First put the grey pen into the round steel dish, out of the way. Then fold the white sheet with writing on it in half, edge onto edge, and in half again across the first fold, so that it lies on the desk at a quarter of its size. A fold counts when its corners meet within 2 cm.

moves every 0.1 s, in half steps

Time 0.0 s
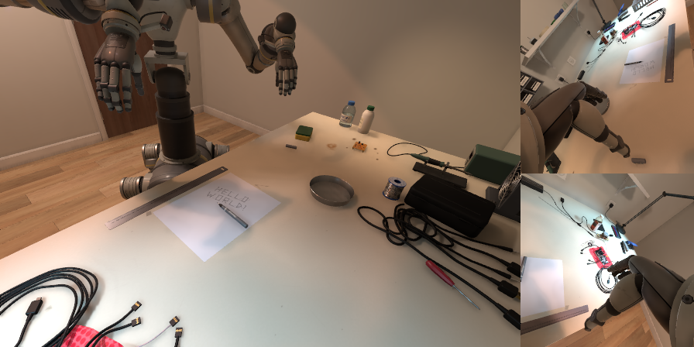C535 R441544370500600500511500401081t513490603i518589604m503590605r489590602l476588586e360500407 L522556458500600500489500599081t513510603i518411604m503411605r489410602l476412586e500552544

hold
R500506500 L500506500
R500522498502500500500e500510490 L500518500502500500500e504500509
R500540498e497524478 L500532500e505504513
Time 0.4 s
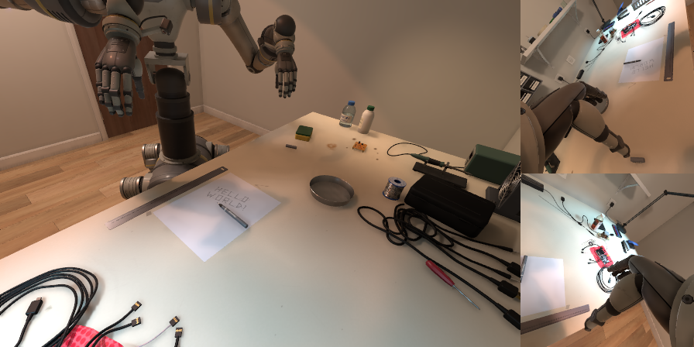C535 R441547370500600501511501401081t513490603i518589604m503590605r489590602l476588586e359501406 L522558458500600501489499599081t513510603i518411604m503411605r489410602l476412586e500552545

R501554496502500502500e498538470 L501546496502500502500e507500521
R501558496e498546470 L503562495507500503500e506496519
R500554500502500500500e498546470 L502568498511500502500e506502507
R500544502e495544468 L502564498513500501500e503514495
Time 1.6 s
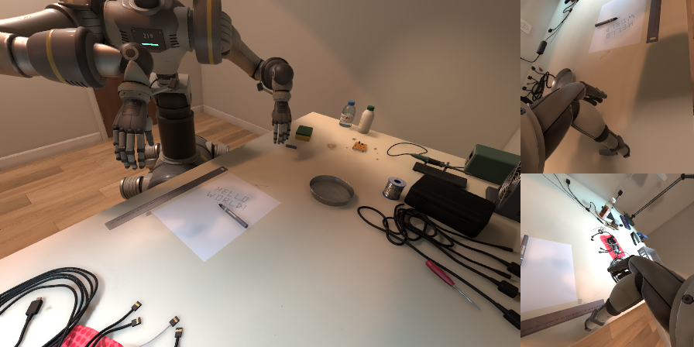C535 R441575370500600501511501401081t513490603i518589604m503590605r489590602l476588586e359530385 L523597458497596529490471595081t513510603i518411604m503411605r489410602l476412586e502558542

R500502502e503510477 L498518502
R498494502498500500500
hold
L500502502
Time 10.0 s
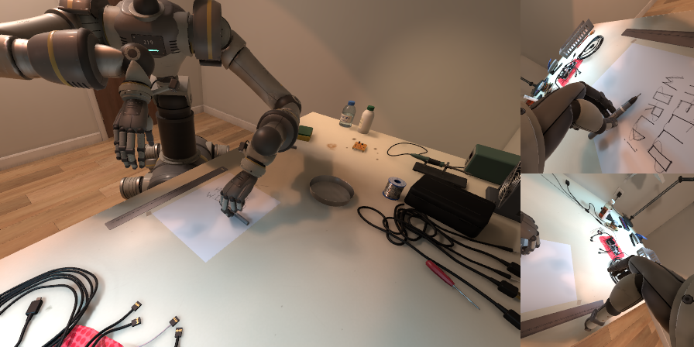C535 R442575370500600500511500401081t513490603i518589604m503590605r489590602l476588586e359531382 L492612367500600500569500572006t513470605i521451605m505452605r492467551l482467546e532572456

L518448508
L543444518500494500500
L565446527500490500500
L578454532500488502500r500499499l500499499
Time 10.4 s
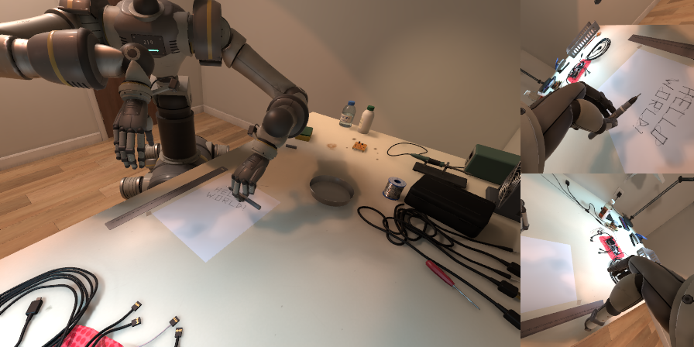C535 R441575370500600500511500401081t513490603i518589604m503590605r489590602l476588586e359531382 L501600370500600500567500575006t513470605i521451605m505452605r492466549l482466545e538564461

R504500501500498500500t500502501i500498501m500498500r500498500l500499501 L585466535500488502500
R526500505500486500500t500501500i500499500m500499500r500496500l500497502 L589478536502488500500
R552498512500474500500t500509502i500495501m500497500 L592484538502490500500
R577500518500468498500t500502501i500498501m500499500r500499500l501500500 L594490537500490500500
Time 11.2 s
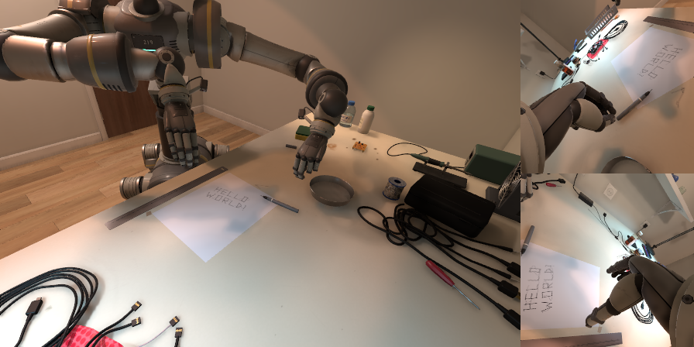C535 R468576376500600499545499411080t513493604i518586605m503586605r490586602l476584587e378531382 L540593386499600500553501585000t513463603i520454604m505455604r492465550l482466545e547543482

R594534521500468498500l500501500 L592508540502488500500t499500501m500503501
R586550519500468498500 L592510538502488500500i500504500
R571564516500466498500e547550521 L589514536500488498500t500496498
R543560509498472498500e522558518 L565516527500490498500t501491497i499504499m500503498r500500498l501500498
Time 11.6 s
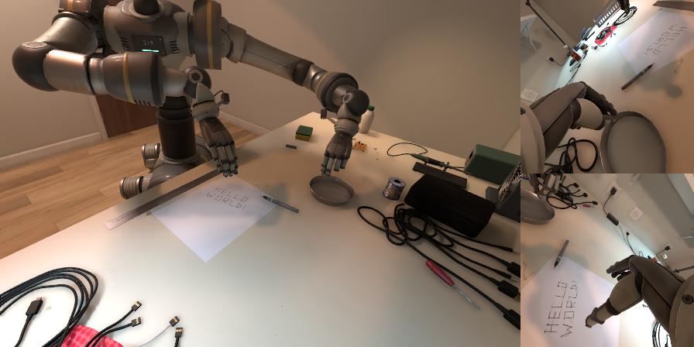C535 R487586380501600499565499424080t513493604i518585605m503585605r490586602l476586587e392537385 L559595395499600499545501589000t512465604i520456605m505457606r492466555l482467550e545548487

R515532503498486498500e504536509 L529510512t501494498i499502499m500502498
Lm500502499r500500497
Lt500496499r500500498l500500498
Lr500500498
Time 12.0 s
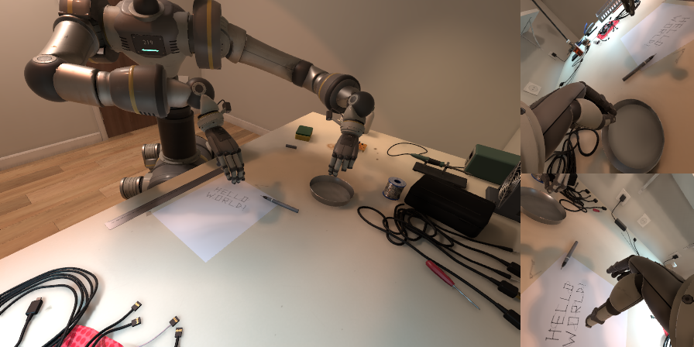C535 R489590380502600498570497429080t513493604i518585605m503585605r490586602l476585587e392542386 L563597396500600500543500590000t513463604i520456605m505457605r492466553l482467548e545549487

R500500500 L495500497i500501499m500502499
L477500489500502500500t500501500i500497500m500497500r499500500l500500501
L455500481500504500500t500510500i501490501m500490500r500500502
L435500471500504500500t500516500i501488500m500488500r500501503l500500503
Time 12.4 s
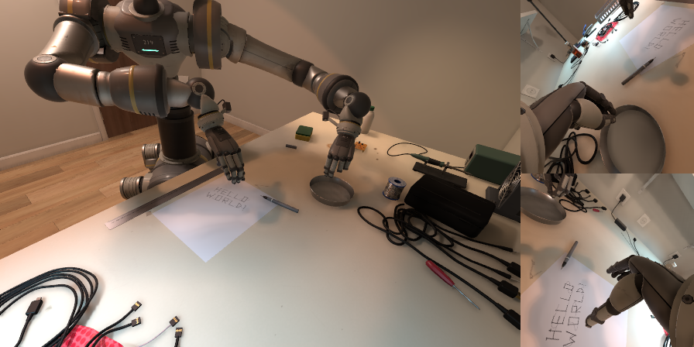C535 R489590380502600498570497429080t513493604i518585605m503585605r490586602l476585587e392542386 L558597394500600500544500590000t513465604i520453605m505454605r492466552l482467547e545548487

L419500464500504500500i500488500m500488500l500500501
L414502461500504500500r500500502l500500502
L414506461500504500500t500504500
L414512463500504500500i500499500
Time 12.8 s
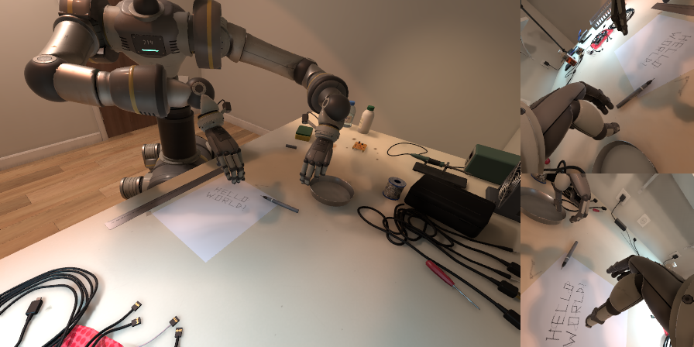C535 R489590380502600498570497429080t513493604i518585605m503585605r490586602l476585587e392542386 L541597386500600500547500588024t513479604i520442605m505442605r492467555l482467550e547546482

L421518464
L439528472500504500500
L459530482
L480520492
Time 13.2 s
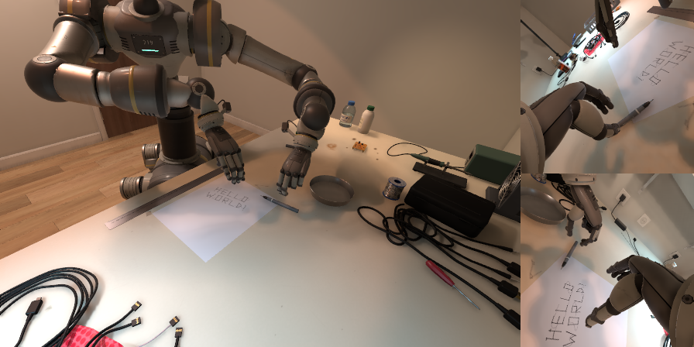C535 R489590380502600498570497429080t513493604i518585605m503585605r490586602l476585587e392542386 L527603380500600500549499587025t513480604i520441605m505442605r492466555l482467550e545551476

hold
hold
hold
L502522500498504502500
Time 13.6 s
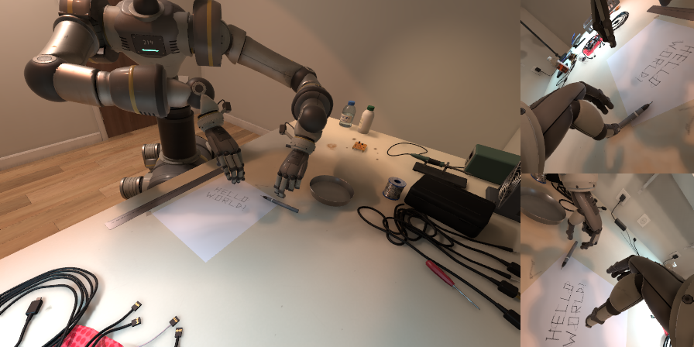C535 R489590380502600498570497429080t513493604i518585605m503585605r490586602l476585587e392542386 L526604380500600500549500587025t513480604i520441605m505442605r492466555l482467550e545552476

L502542498
L500548498
L500542500
L500532500
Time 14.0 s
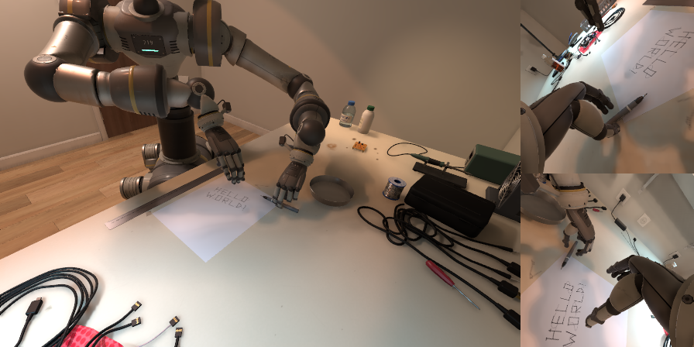C535 R489590380502600498570497429080t513493604i518585605m503585605r490586602l476585587e392542386 L526613379499600500551501586025t513480604i520441605m505442605r492466555l482467550e542558475

L500524500
L500512500
hold
hold
L500504500
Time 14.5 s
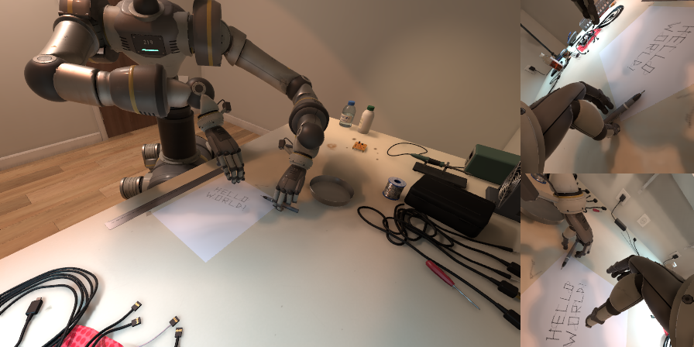C535 R489590380502600498570497429080t513493604i518585605m503585605r490586602l476585587e392542386 L526615379500600500551501586025t513480604i520441605m505442605r492466555l482467550e542560475

L500502500t500499500i500502500m500502500
Lt500495500i500505500m500505500
hold
Li500505500m500505500
Lt500495500i500505500m500505500
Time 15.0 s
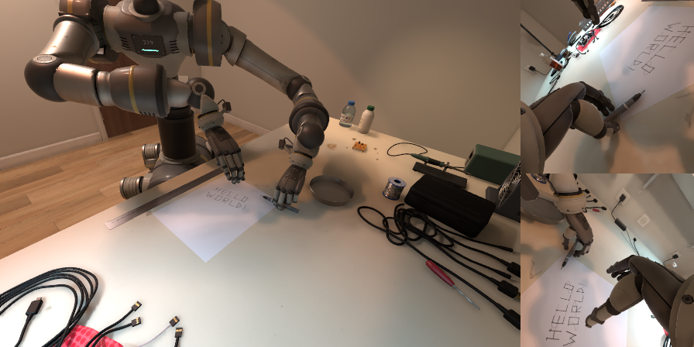C535 R489590380502600498570497429080t513493604i518585605m503585605r490586602l476585587e392542386 L526615379500600500551500586018t513477605i520446605m505447605r492466555l482467550e542560475

Lt500495500i500505500m500505500
Lt500495500i500505500m500505500
Lt500494500i500505500m500505500
Lt500493500i500505500m500505500
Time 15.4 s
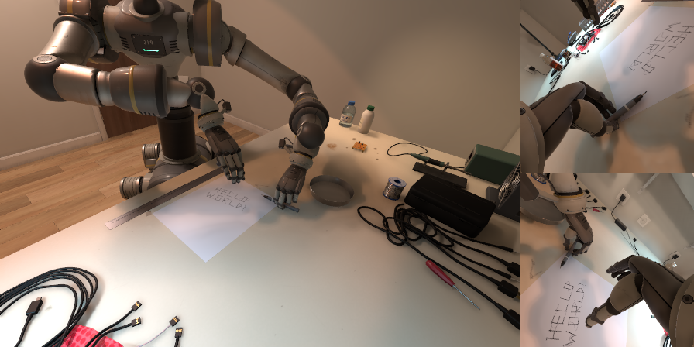C535 R489590380502600498570497429080t513493604i518585605m503585605r490586602l476585587e392542386 L526615379500600500551500586010t513475605i520452606m505453606r492466555l482467550e542560475

L500504500t500494500i500506500m500506500
Lt500494498i499502499m500502499
Lt500489496i498503498m500503497r500500498l500500498
Ll501500498
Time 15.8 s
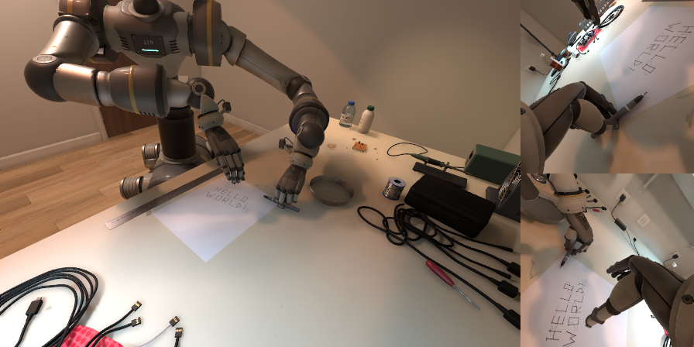C535 R489590380502600498570497429080t513493604i518585605m503585605r490586602l476585587e392542386 L526615379500600500551501586007t513474605i520454606m506454606r492466555l482467550e542560475

Lt501487497i499505499m499505498r500500497
Li499506498l501500498
Lm499506498r500500498
hold
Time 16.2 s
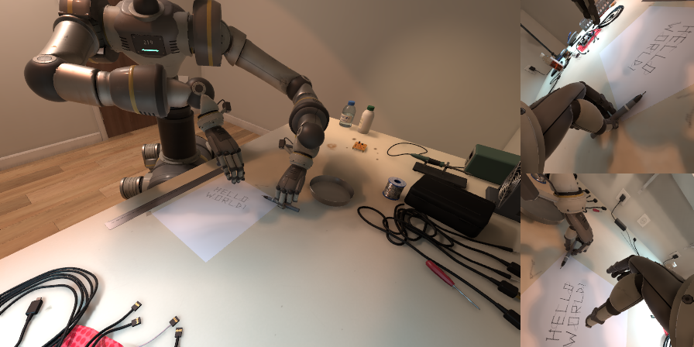C535 R489590380502600498570497429080t513493604i518585605m503585605r490586602l476585587e392542386 L526615379500600500551501586006t513473605i520454606m505454606r492466552l483467547e542560475

Lr500500498l500500498
L500502500
L500492500
L502480502r500499498l500499499
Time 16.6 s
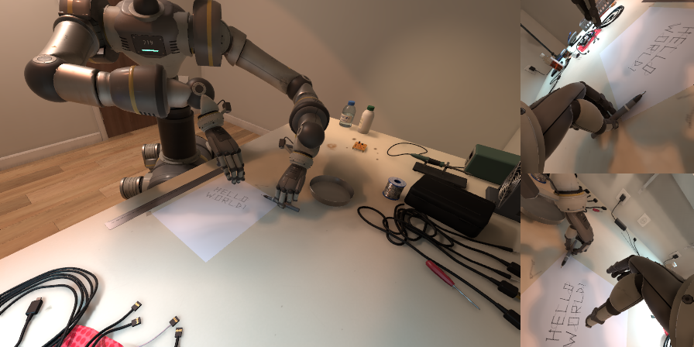C535 R489590380502600498570498429080t513493604i518585605m503585605r490586602l476585587e392542386 L526614379499600500551501586006t513473605i520454606m505454606r492467550l482467545e542559475

L514464507
L530454514500498500500
L556456525500496500500
L579464534500494500500
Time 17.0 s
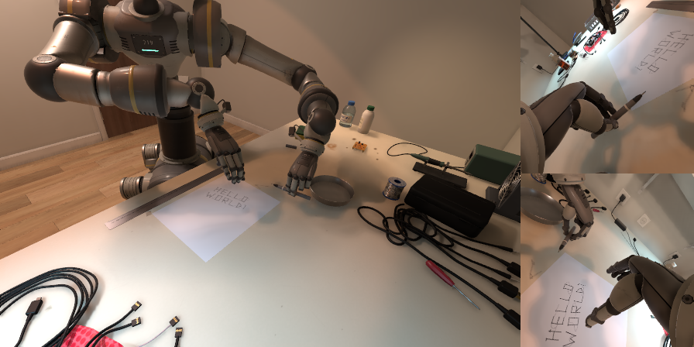C535 R489590380502600498570497429080t513493604i518585605m503585605r490586602l476585587e392542386 L535605383500600500549501587006t513473605i520454606m505454606r492466549l482466545e545551478

L592476540500494500500r499499499l500499499
L595484541500494500500
L597494543500492500500
L595498541502492500500
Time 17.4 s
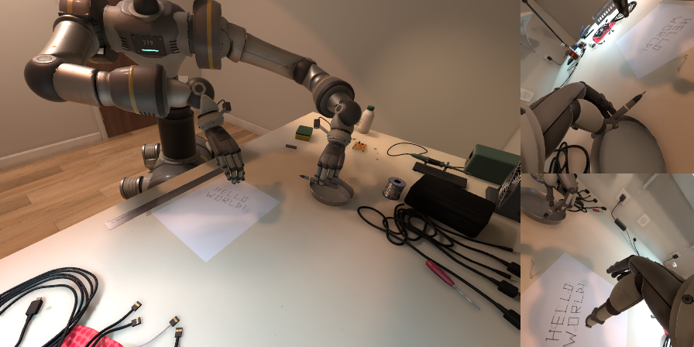C535 R489590380502600498570497429080t513493604i518585605m503585605r490586602l476585587e392542386 L556602392499600499544501590006t513473605i520454606m505454606r491465548l482465544e546546485

L579504536502494500500
L561508526500494500500
L534508515
hold
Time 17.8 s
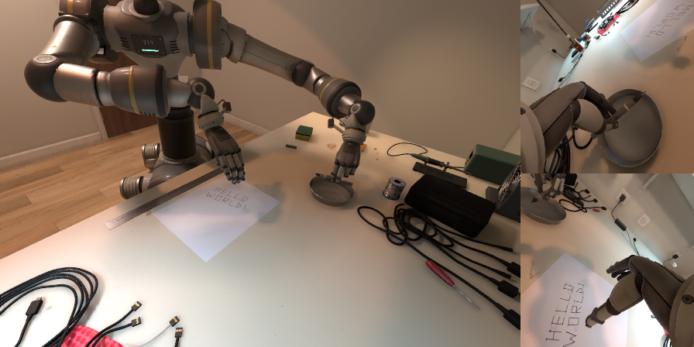C535 R489590380502600498570497429080t513493604i518585605m503585605r490586602l476585587e392542386 L567603397499600499541501591006t513473605i520454606m505454606r491465548l482465544e545548486

hold
hold
L503514495
L506528491
L504536491e499508484
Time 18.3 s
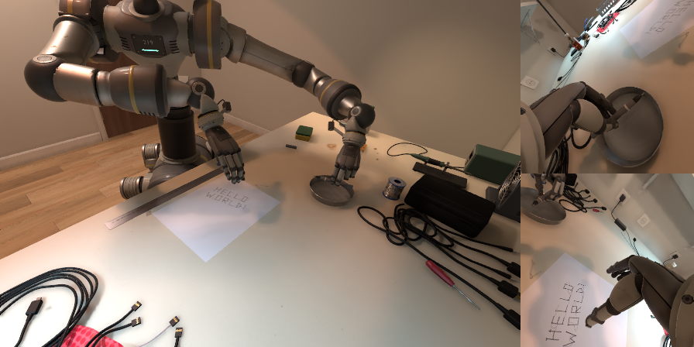C535 R489590380502600498570497429080t513493604i518585605m503585605r490586602l476585587e392542386 L567606396499600500541501591006t513473605i520454606m505454606r491465548l482465544e545549485

L501536496
R500500500 L500530500
L500524500
hold
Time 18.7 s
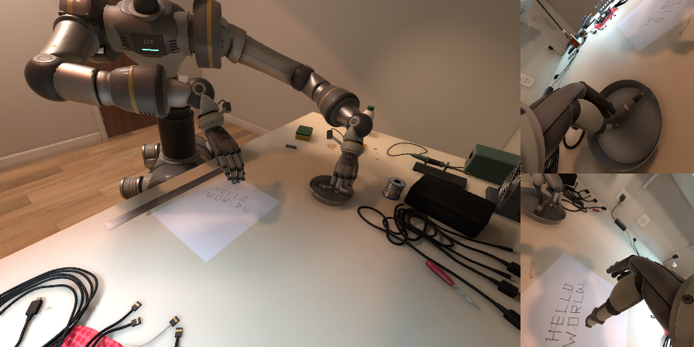C535 R489590380502600498570497429080t513493604i518585605m503585605r490586602l476585587e392542386 L568612396499600500541501591006t513473605i520454606m505454606r491465548l482465544e544552483

L500504500t500491498i500504499m500504498
Lt500497499i500501499m500502499
Lt500501500i500499500m500499500
hold
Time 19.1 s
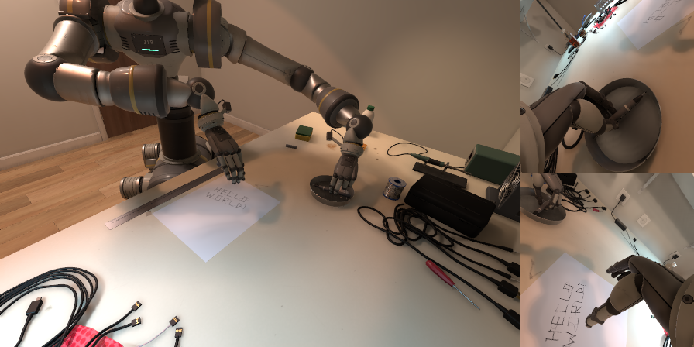C535 R489590380502600498570497429080t513493604i518585605m503585605r490586602l476585587e392542386 L568613396499600500541501591008t512474606i520453605m505454606r491465548l482465544e544552483

Lt500501500i499499500m500499500
Li500499500m500499500
Lt500503500i500497500m500497500
Lt500505499i500493500m500493499r500500502l500500501
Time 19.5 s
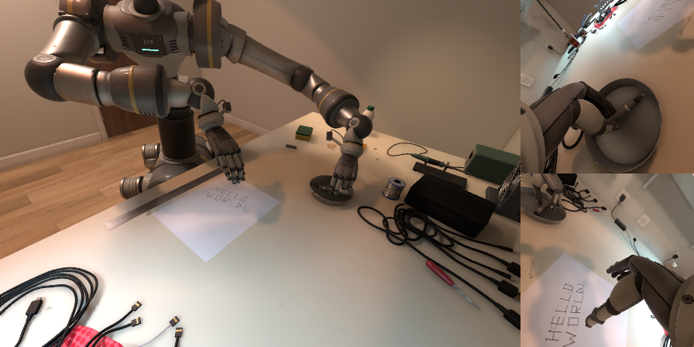C535 R489590380502600498570497429080t513493604i518585605m503585605r490586602l476585587e392542386 L568613396499600499541501591011t512475606i520452606m505452606r491465548l482465544e544552483

Lt500506499i500490500m500490499r500501504
Lt500503499r500501503l501502503
Lr501502503l500501502
Lr500501503
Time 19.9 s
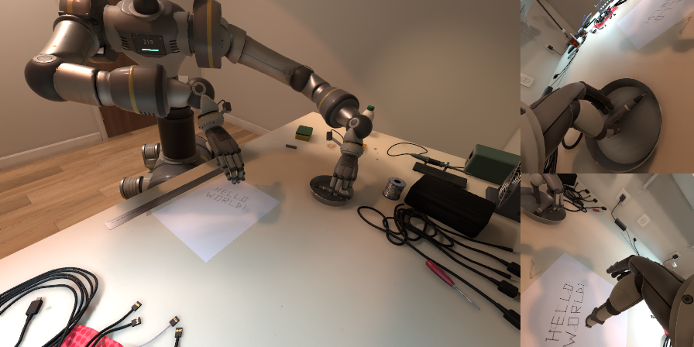C535 R489590380502600498570497429080t513493604i518585605m503585605r490586602l476585587e392542386 L568613396499600499541501591025t512480605i520442606m505442605r492466552l482466546e544552483

Lt500499500l500501502
Lr500500502l501501503
hold
Lr500500501
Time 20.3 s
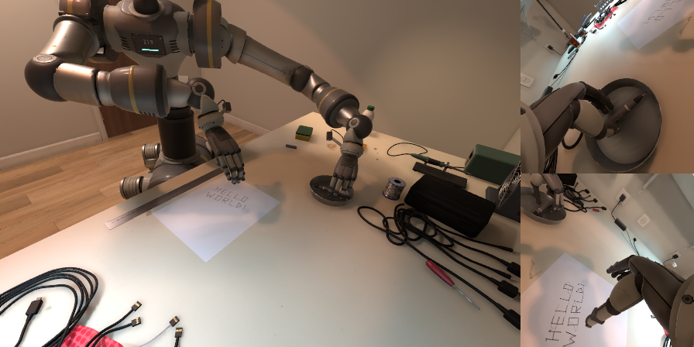C535 R489590380502600498570497429080t513493604i518585605m503585605r490586602l476585587e392542386 L568613396499600499541501591025t512479605i520442606m505442605r492467555l482467549e544552483

Lr500499501l500500501
L500496500
L500476500
L500454500t500501500i500499500m500499500
L494444501t500505500i500495500m500495500
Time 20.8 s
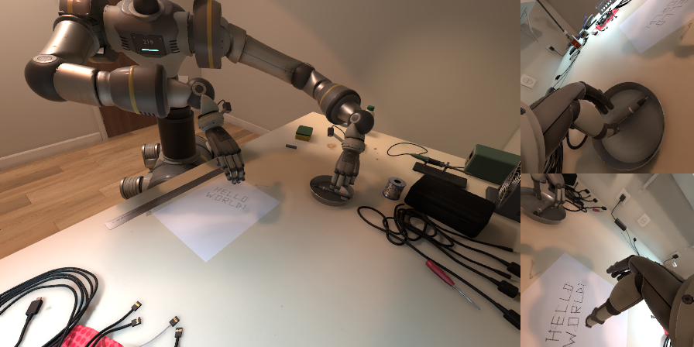C535 R489590380502600498570497429080t513493604i518585605m503585605r490586602l476585587e392542386 L568608396499600499541501591025t512479605i520442606m505442605r492466555l482467550e545549484

L482446504t500508500i500492500m500492500
L461448508495502503500t500511500i500490500m500490500
L440450515489506506500t500511500i500489500m500489500
L425460520486510509500
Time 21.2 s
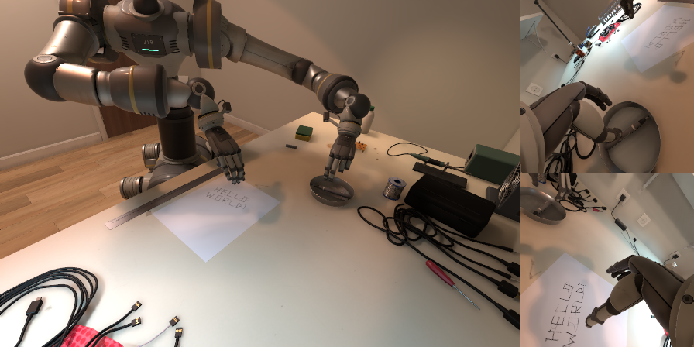C535 R489590380502600498570497429080t513493604i518585605m503585605r490586602l476585587e392542386 L559596397497600496543505590046t512490605i520431606m505431605r492466555l482467550e544548491

R500504500 L416474520484510512500
R500524500500496500500 L412488521484510512500
R502548500500492500500e496542509 L412498519482510512500
R502574500500490500500e495566517 L412506517482510512500e466540540
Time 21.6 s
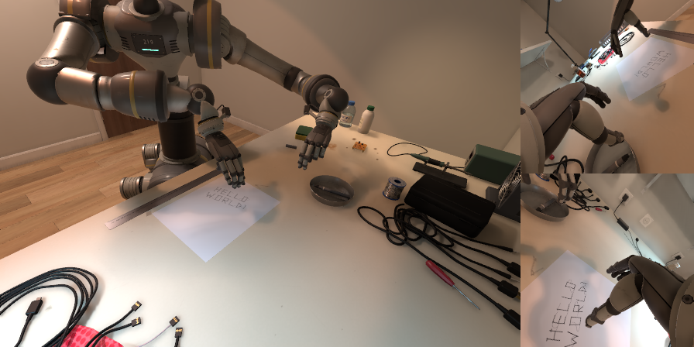C535 R489595380502600498572497431080t513493604i518585605m503585605r490586602l476585587e392546387 L541593401489598484548520585054t512494605i520427606m505427605r492466555l482467550e538558501

R502588500500490500500e498566521 L411512515482512512500e465538536
R500580500500490500500e497562523 L413520514484512510500
R500562500500492500500e497552523 L415528512484510510500
R500544500e499532515 L418540507482510512500
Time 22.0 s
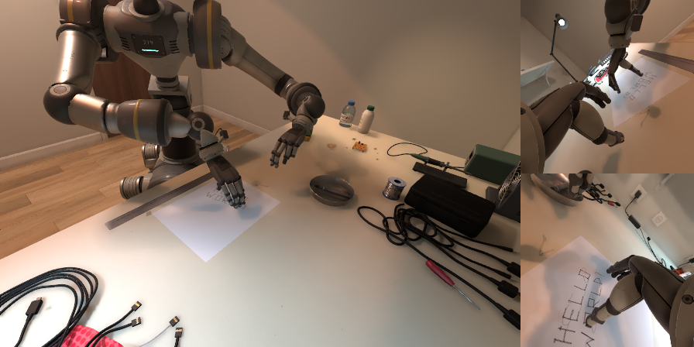C535 R489612380502600499577498436080t513493604i518585605m503585605r490586602l476585587e391559392 L521597404480594473553534578054t512494605i520427606m505427605r492466555l482467550e530567508

R500526500e502514508 L427548503482510512500
R500516500e501508504 L448550497484510512500
R500510500 L466546493484510510500
R500510500 L484530493489506506500
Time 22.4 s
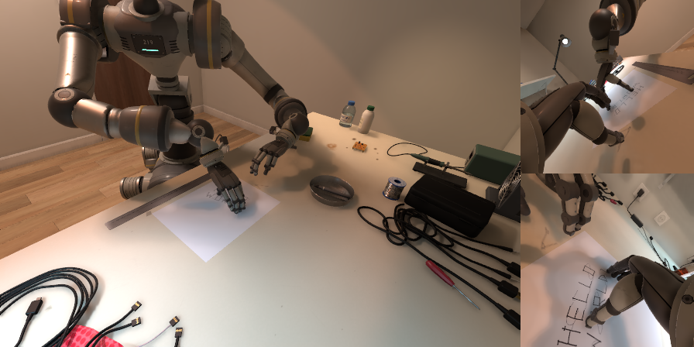C535 R489615380502600499577498436080t512492604i518585605m503585605r490586602l476585587e392561393 L509606403470588463555548568054t512494605i520427606m505427605r492466555l482467550e520577509

hold
Rt501502501
hold
Rt501504501m500498500r500498500l500499501 L500500500
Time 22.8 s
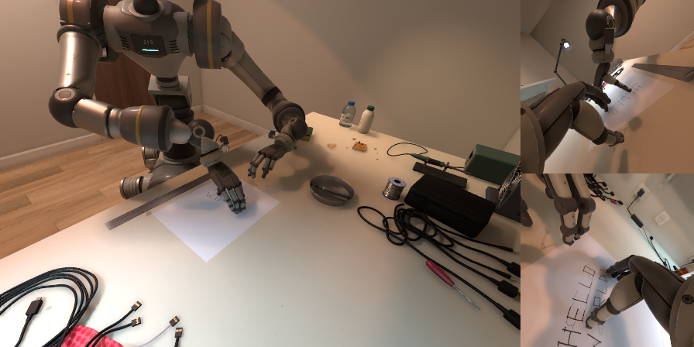C535 R490615380502600499577498436080t512492604i518585605m503585605r490586602l476585587e392561393 L508608403469587462555550567054t512494605i520427606m505427605r492466555l482467550e519578509

Rt501507500i500496500m500495500r500495500l500496502
Rt501510500i500493500m500494500
Ri500496500r500495500
Ri500497500m500494501r500495500l501498501
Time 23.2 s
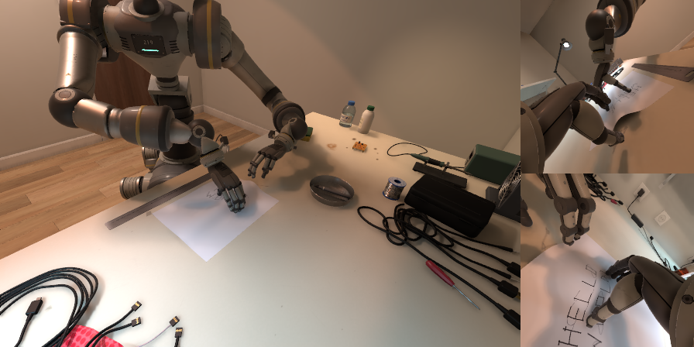C535 R489615380502600499577498436074t512494604i518580606m503581605r490580602l476582589e392561393 L508608403469587462555549567054t512494605i520427606m505427605r492466555l482467550e519578509

Rt501502501m500498501r500495500l501497501
Rt501505502i500496500m500495501r500494500l501494502
Ri500496500r500495500l500493502
Rt500505500
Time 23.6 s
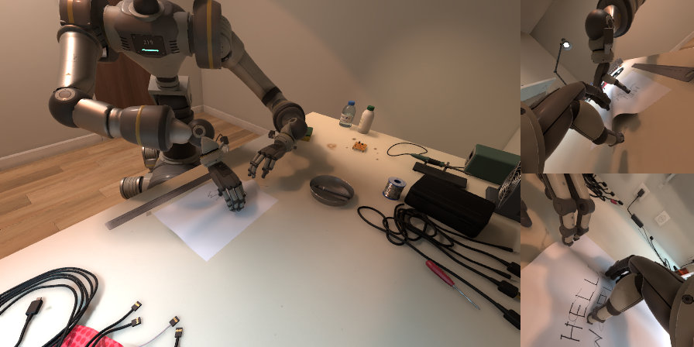C535 R490615380502600499577498436068t512497605i518576606m503579605r490574602l477576591e392561393 L508608403469587462555549567054t512494605i520427606m505427605r492466555l482467550e519578509

Rm500497500
hold
L500502498m500501500
L492506490t500497500m500502500
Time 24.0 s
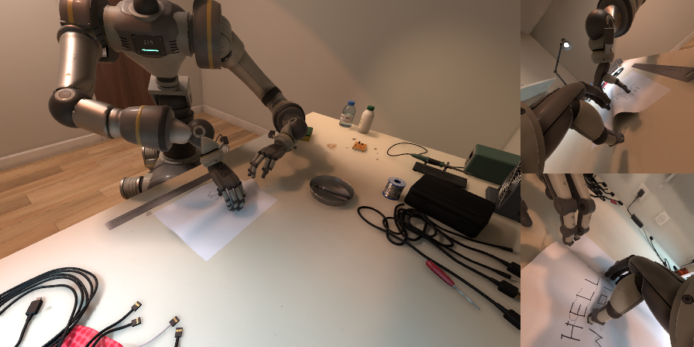C535 R490615380502600499577498436067t512497604i518575606m503578605r490572602l477574592e392561393 L508608403469587462555549567054t512494605i520427606m505427605r492466555l482467550e519578509

Ri500499500r500499500 L481512479t501492500i500503500m500504500r500500498l500500498
Rt501505501 L471512467t501500500i500499500m500501500r500501500l500500501
L465510460t500502500i500501500m500499500r500500501l500500501
L467506462500502500500r500500501l500500501
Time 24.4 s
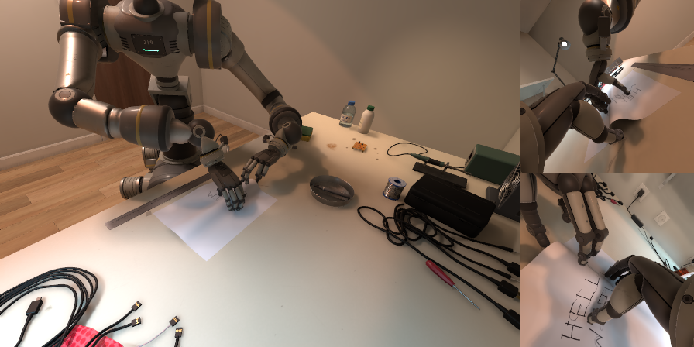C535 R490615380502600499577498436067t512497604i518575606m503578605r490572602l477574592e392561393 L502610397469587462555549567050t513491605i520427606m505429605r492467555l482467550e520581504

L475504470
R498504498 L488502482
R494494499
R482480502500500502500t500502500i500504500m500501500r500504501l500503499
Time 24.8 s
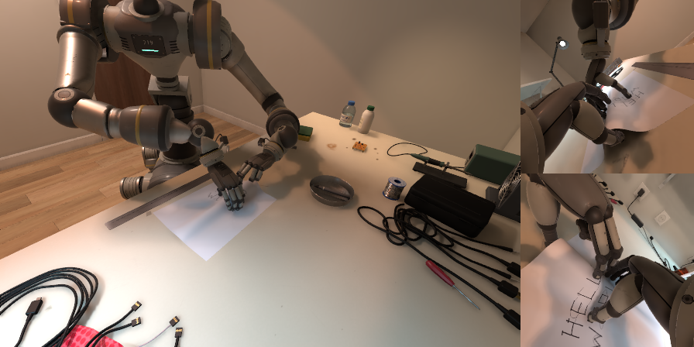C535 R489615380501600499577498436063t513500605i517574606m503577605r490572602l477574592e391560393 L499611393468587462556549567053t513493605i520428606m505428605r492466555l482467550e520582500

R466466503503498503500t500494499i500508500m500508500r500509500l500510497 Lt500499500m500502500
R439466509503498503500t500489498i500513499m500512500r500517500l500511496 L501500504m500501500
R416474510503500503500i500509499m500511500l500511495 L501504504t500494500i500502500m500503500r500500499l500500499
R404484512505500505500i500506499r500510499 L501506504t500499500i500500499m500501500r499500500l501500500
